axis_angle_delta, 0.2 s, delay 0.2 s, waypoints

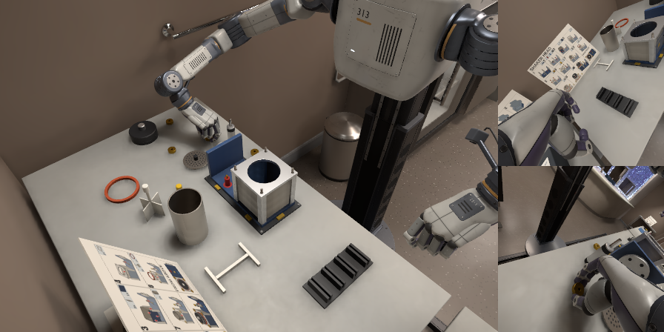R 407 -379 895, 0 0 -100, -44 90 0, 18, tips 15 28 124, 24 61 125, 7 62 125, -10 41 62, -21 39 56. L 432 354 1098, 0 0 -100, -88 48 0, 20, tips 17 -23 106, 17 -72 108, 6 -44 74, -10 -40 66, -22 -39 59. Base. Camera 907 404 1678, -46 -53 -71, -73 68 -3

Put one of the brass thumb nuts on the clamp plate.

right position: 0.0 0.0 2.3; rotation: 0.70 0.12 -0.71 0.1; gripper: 0.4; thumb: 0.1 1.3 -0.3; index: -0.1 -0.6 -0.2; middle: 0.0 -0.7 -0.2; ring: 0.0 0.1 -0.5; little: 0.0 0.1 -0.3
left position: 0.0 0.0 0.0; gripper: 2.0; thumb: 0.0 0.0 0.1; index: 0.0 0.0 0.0; middle: 0.0 0.1 0.0; ring: 0.1 0.0 -0.1; little: 0.1 0.1 -0.1
base: 0.0 0.1 0.0
